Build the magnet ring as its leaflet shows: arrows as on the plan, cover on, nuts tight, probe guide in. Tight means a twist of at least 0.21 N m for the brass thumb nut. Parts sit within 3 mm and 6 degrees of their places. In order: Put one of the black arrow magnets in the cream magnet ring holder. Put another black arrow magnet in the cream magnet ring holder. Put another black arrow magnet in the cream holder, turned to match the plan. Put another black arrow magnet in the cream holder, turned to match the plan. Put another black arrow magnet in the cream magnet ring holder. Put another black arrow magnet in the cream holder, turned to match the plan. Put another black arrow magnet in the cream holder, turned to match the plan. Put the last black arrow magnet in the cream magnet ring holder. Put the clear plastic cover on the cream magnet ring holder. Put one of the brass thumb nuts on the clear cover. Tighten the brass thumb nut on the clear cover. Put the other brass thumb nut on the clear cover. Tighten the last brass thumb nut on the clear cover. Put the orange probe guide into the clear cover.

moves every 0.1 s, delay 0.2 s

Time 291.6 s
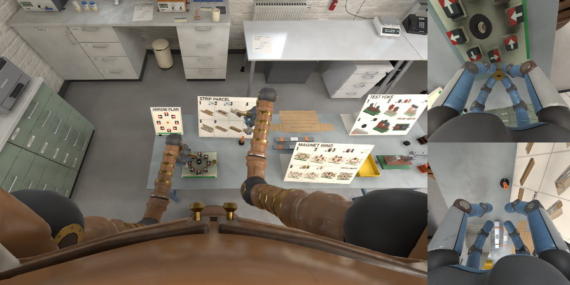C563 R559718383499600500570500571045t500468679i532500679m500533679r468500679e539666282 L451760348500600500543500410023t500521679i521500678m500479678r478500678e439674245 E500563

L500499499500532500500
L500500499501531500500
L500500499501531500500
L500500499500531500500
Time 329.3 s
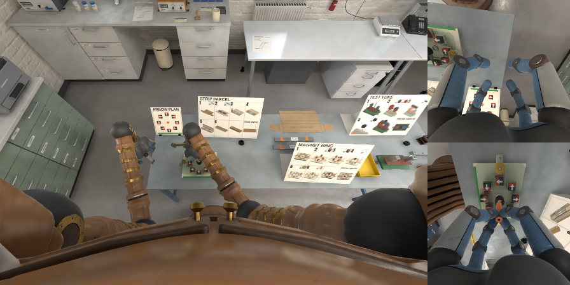C563 R476734348500600500570500572010t500485678i516500678m500515678r486500679e534670261 L405725342500600500438501421060t500540679i540500679m500460679r460500679e438674245 E500563

hold
R502500500500500499500
R503502500
R502504500
R502505500500500500500
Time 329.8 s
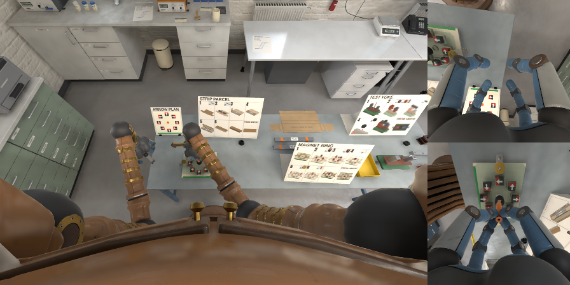C563 R476735348501600500570499572010t500485678i516500679m500515678r486500679e534670261 L405725342500600500438501421060t500540679i540500679m500460679r460500679e438674245 E500563

R502504500
R502503499
R501502499
R501502499500500500500
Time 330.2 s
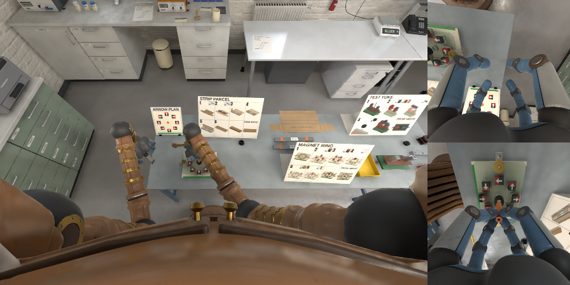C563 R476737349501600500570499572010t500485678i516500679m500515678r486500679e534670261 L405725342500600500438501421060t500540679i540500679m500460679r460500679e438674245 E500563

hold
hold
hold
hold
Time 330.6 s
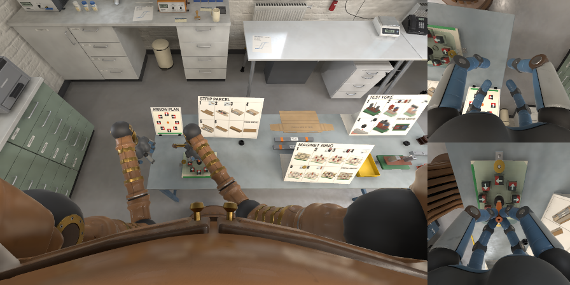C563 R476738349501600500570499572010t500485678i516500679m500515678r486500679e534670262 L405725342500600500438501421060t500540679i540500679m500460679r460500679e438674245 E500563

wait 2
R500500499
R500501499
R501502499
R501502499
R501501499
R501501499
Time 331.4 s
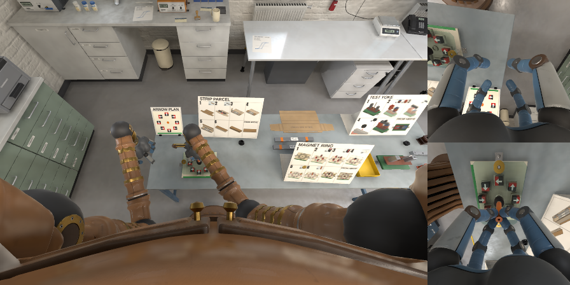C563 R476739349501600500570499572010t500485678i516500679m500515678r486500679e534670262 L405725342500600500438501421060t500540679i540500679m500460679r460500679e438674245 E500563

R501502499
R501502499
R501501499t501511493i483500490m501484491r518499489
R501501499
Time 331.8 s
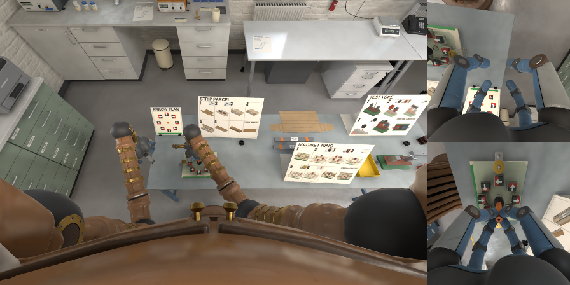C563 R476740349501600500570499572010t500485678i516500679m500515678r486500679e534670262 L405725342500600500438501421060t500540679i540500679m500460679r460500679e438674245 E500563

R502502499
R502503498
R501504498
R501504499
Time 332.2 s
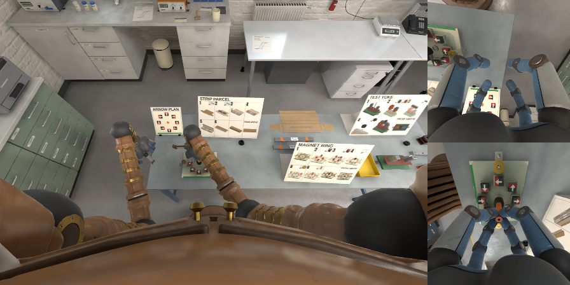C563 R476741349501600500570499572010t500485678i516500679m501515678r486500679e534670262 L405725342500600500438501421060t500540679i540500679m500460679r460500679e438674245 E500563

R501504499
R501504499
R501505499
R501505499e494499499
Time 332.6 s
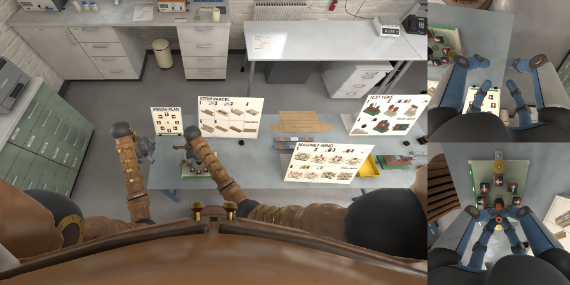C563 R476743349501600500570499572010t500485678i516500679m501515678r486500679e534670262 L405725342500600500438501421060t500540679i540500679m500460679r460500679e438674245 E500563

R501504499
R500504498
R501505499
R501505499
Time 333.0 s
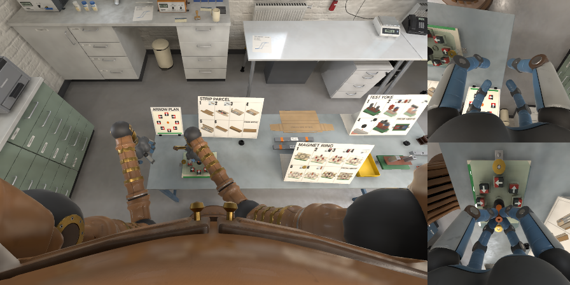C563 R476745349501600500570499572010t500485678i516500679m501515678r486500679e533670261 L405725342500600500438501421060t500540679i540500679m500460679r460500679e438674245 E500563

R501505499
R501505499
R501504499
R501504499
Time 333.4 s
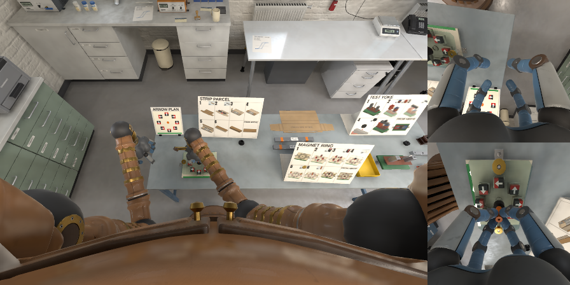C563 R476748349501600500570499572010t500485678i516500679m501515678r486500679e533670261 L405725342500600500438501421060t500540679i540500679m500460679r460500679e438674245 E500563

R501505499
R501505499
R501505499
R501504499
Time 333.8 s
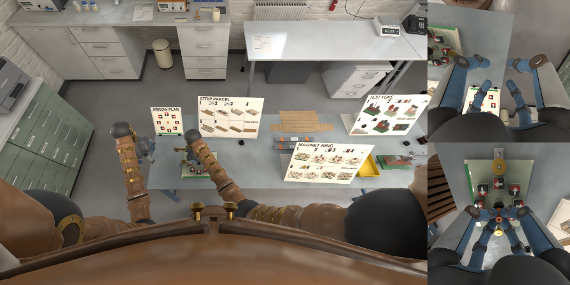C563 R476751349501600500570499572010t500485678i516500679m501515678r486500679e532670262 L405725342500600500438501421060t500540679i540500679m500460679r460500679e438674245 E500563

R501503499
R501502499
R501502499
R501502499
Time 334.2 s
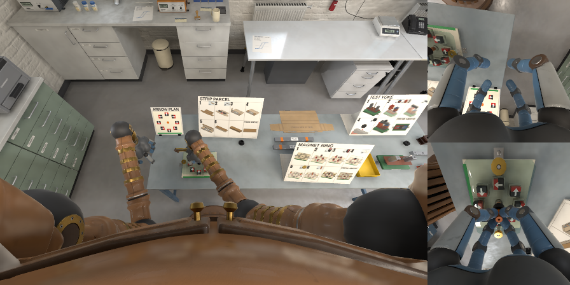C563 R476753349501600500570499572010t500485678i516500679m501515678r486500679e532670262 L405725342500600500438501421060t500540679i540500679m500460679r460500679e438674245 E500563

R501501499
R501501499
R501502499t501511494
hold
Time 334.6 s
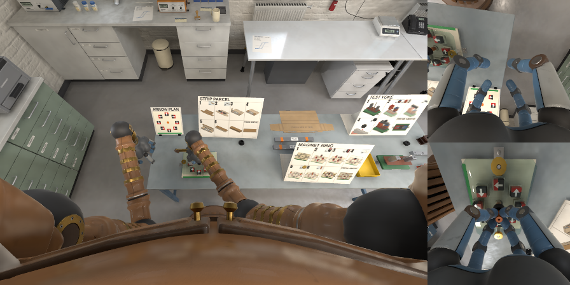C563 R476754349501600500570499572010t500485678i516500679m501515678r486500679e532670262 L405725342500600500438501421060t500540679i540500679m500460679r460500679e438674245 E500563

R501499499
hold
hold
hold
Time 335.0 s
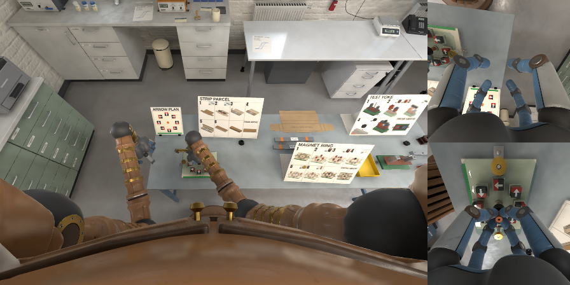C563 R476754349501600500570499572010t500485678i516500678m501515678r486500679e532670262 L405725342500600500438501421060t500540679i540500679m500460679r460500679e437674246 E500563

hold
Rt501511494m500485491
Rt501511494
R500501499t501511493
R500502499t501511493i483499490
R501503499t501511493
Rt501511494
Rt501511494i483500490
R501502498t501511494
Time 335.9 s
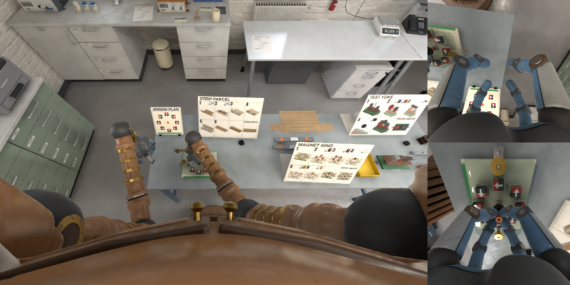C563 R476754349501600500570499572010t500485678i516499678m500514678r486500679e532670262 L404725342500600500438501421060t500540679i540500679m500460679r460500679e437674246 E500563

Rt501511494
Rt501511494
Rt501511494
Rt501511494
Rt501511494
Rt501511494
Rt501511494
Rt501511494
Rt501511494
Rt501511494
R501499499t501511494
Rt501511494
Rt501511493
Rt501511493
Rt501510494i484499491m500486492r516500491
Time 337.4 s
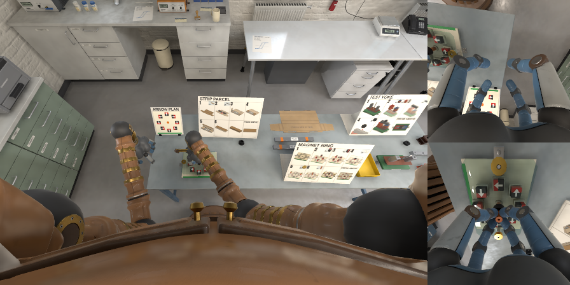C563 R476754349501600500570499572010t500485678i516499678m500515678r486500679e532670262 L404725342500600500438501421060t500540679i540500679m500460679r460500679e437674246 E500563

Rt501505498i493500496m500494497r507500496
Rt500500501i501500500m500501500r499500500
Rt500499500
Rt500498500i501500500m500501500r499500500
Rt500498499i502500499m500502499r498500499
R501500499t500496499i504500499m500504499r496500499
Rt500490500i510500500m500511500r487500500
Rt500490501i511500501m500512501r487500501
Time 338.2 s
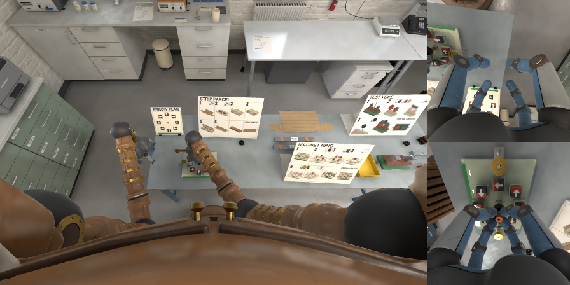C563 R476754349501600500570499572015t500482678i518500679m500517678r484500679e532670262 L405725342500600500438501421060t500540679i540500679m500460679r460500679e438674245 E500563

Rt500493501
Rr496500500
Rt500499500
hold
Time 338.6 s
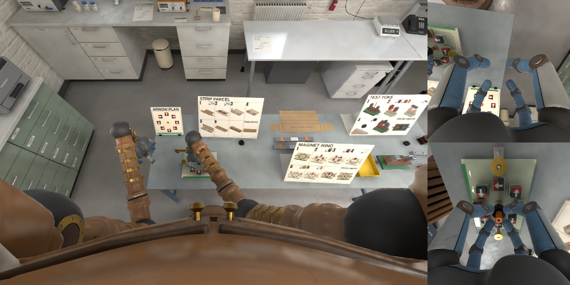C563 R476754349501600500570499572038t500471679i530500679m500529679r470500679e532670262 L405725342500600500438501421060t500540679i540500679m500460679r460500679e438674245 E500563

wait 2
R500496499
R500492499
R501487499
R502483499t500498500i501500500m500501500r499500500
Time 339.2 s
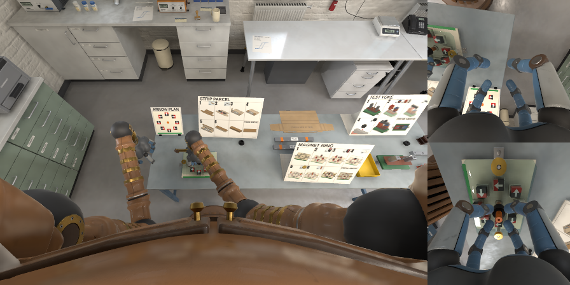C563 R476753349501600500570499572039t500471679i530500679m500530679r470500679e532670262 L405725342500600500438501421060t500540679i540500679m500460679r460500679e438674245 E500563

R502479499
R502476499r499500500
R504473499t500497500i503500500m500503500r497500500
R507470499t500499500i501500500m500502500r498500500
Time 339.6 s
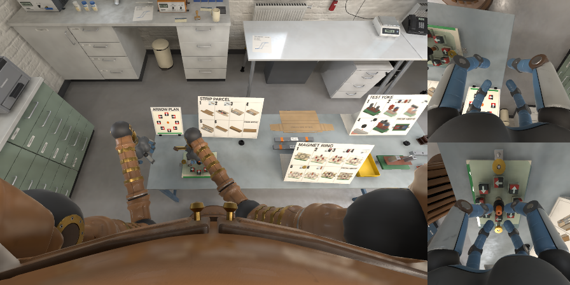C563 R476745349501600500570499572042t500469679i531500679m500531679r470500679e533670261 L405725342500600500438501421060t500540679i540500679m500460679r460500679e438674245 E500563

R515471498t500496500i504500500m500504500r496500500
R525476497t500499500i502500500m500502500r498500500
R532483497t500496500i505500500m500505500r495500500
R536490497t500499500i502500500m500502500r498500500
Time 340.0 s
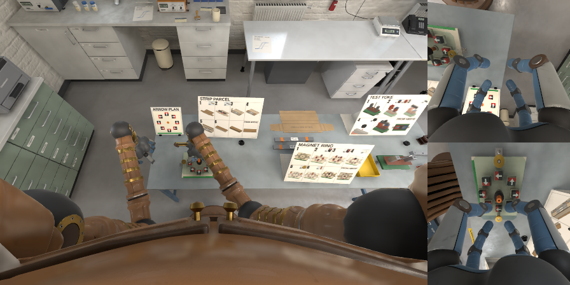C563 R481733348501600501570499572048t500466679i533500679m500534679r467500679e536671261 L405725342500600500438501421060t500540679i540500679m500460679r460500679e438674245 E500563

R538495496t500495500i505500500m500505500r495500500
R538497496t500499500i501500500m500501500r499500500
R538497496t500495500i505500500m500505500r495500500
R538496495t500499500i501500500m500501500r499500500
